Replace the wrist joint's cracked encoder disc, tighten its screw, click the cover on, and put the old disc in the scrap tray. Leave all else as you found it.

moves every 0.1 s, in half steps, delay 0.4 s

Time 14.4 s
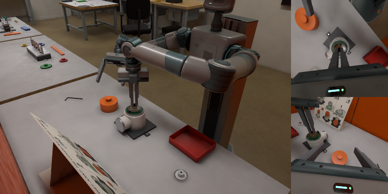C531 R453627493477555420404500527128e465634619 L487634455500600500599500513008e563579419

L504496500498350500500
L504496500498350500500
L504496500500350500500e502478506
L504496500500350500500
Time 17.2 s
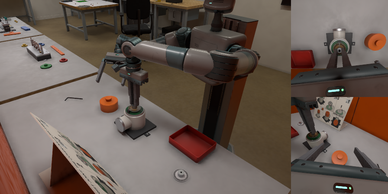C531 R453627493477555420404500527128e465634619 L487634455500600500434500575016e564571420

L502498500502650500500e496518498
L504498500500650500500
L502498500500650500500
L502498502500650500500
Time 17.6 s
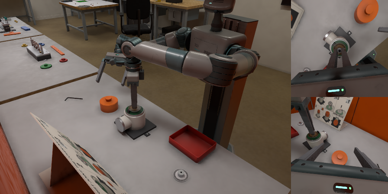C531 R453627493477555420404500527128e465634619 L487634455500600499510501599016e564574419

L502500502500650500500
L502500502500650500500
L504498500500652500500
L502498500500652500500e492516502
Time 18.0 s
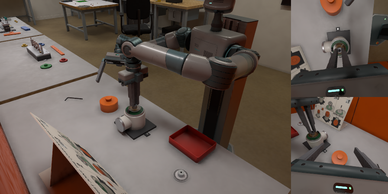C531 R453627493477555420404500527128e465634619 L487634455500600500580500560016e563577419

L502498500500650500500
L502498500500650500500
L502498500500650500500
L502500500500650500500
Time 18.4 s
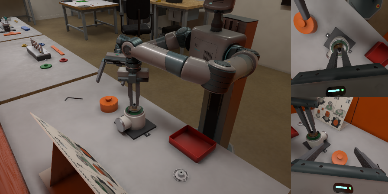C531 R453627493477555420404500527128e465634619 L487634455500600500598500481016e563580418

L502500502500650500500e494512502
L502498502500644500500
L504498502498606500500
hold
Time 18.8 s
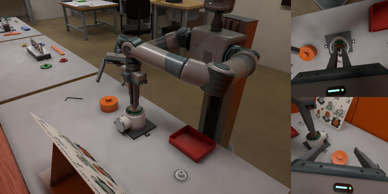C531 R453627493477555420404500527128e465634619 L487634455500600500553500415016e562582418

L502498500
L502498500500508500500
hold
hold
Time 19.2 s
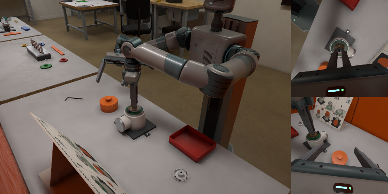C531 R453627493477555420404500527128e465634619 L487634455500600500479500402016e562584418

hold
L502498500500454500484
L502498500500408500500
L502498500500370500500
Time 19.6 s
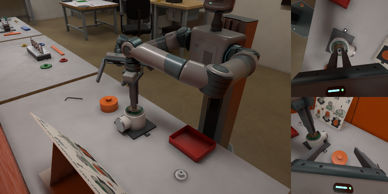C531 R453627493477555420404500527128e465634619 L487634455500600500468500405016e562584418

L502498500500356500500e502486502
L502498500500352500500
L502498500500350500500
L502498500500350500500
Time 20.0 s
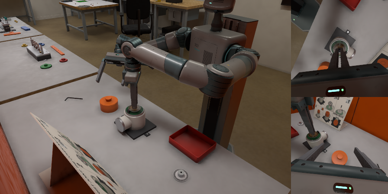C531 R453627493477555420404500527128e465634619 L487634455500600500496500400009e562584418

L502498498498350500500
L502498498498350500500
L502498498498350500500
L502498498498348500500e500484504
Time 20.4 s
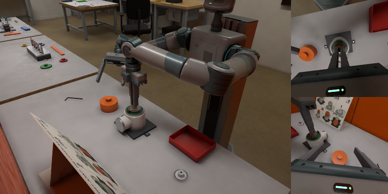C531 R453627493477555420404500527128e465634619 L487634455500600500569500428009e562581418

L502498498500348500500
L502498498500348500500
L502498498500350500500
L504496500498350500500
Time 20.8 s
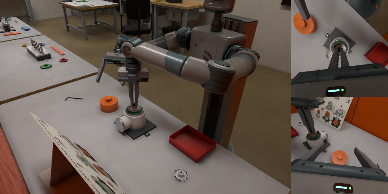C531 R453627493477555420404500527128e465634619 L487634455500600500600500502009e563580419

L504496500498350500500e498480506
L504496500498350500500
L504496500498350500500
L504496500500350500500
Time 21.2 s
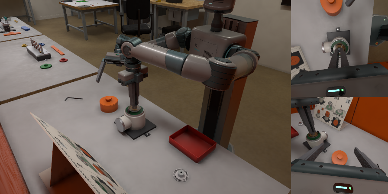C531 R453627493477555420404500527128e465634619 L487634455500600501566499575009e563577419

L504496500500350500500e502478506
L504496500500348500500
L504496500500348500500
L504496500500348500500
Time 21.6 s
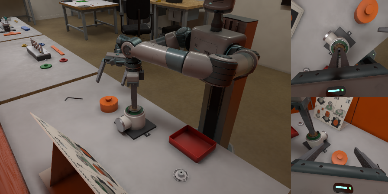C531 R453627493477555420404500527128e465634619 L487634455500600500489500599008e564574419

L504496500500350498500
L502496500500350498500
L502496500500350498500e498474512
L502496500500350500500
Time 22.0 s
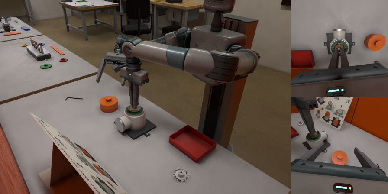C531 R453627493477555420404500527128e465634619 L487634455500600500419500559009e565570420

L502496500498356500500
L502496500498396500500
L502496500500448500514
L502496500500520500507
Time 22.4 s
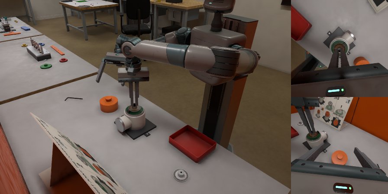C531 R453627493477555420404500527128e465634619 L487634455500600500400500491009e565567421

L502498500500582500500
L504500500500622500500
L504500500500642500500
L502498500500648500500
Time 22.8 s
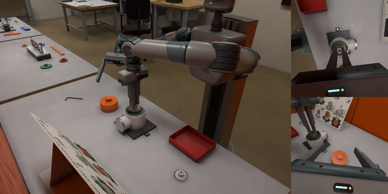C531 R453627493477555420404500527128e465634619 L487634455500600500425500434017e566563422

L502498502500650500500e494524496
L502500502500650500500
L502498500500650502500
L502500500500650500500
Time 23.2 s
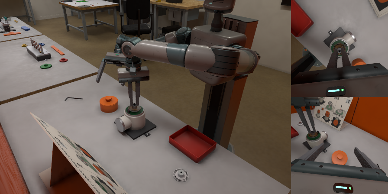C531 R453627492477555420404500527128e465634619 L487634455500600500400500491016e565566421

L502498500500650500500
L502498500500650500500
L502500502500650500500
L504498500500650500500e496518498
